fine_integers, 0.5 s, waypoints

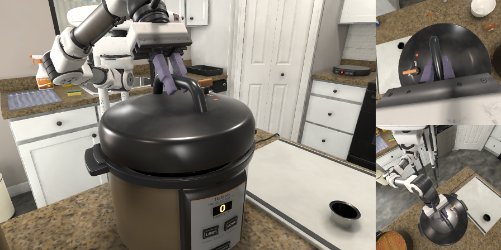R 809 370 339, 43 42 -80, 70 -71 0, 21. Camera 1226 447 436, -91 -13 -38, -14 99 -1
80895,36995,33897,-25697,-10508,-8599,2078

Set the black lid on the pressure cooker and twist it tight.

80764,36917,33320,-25883,-10330,-8562,0
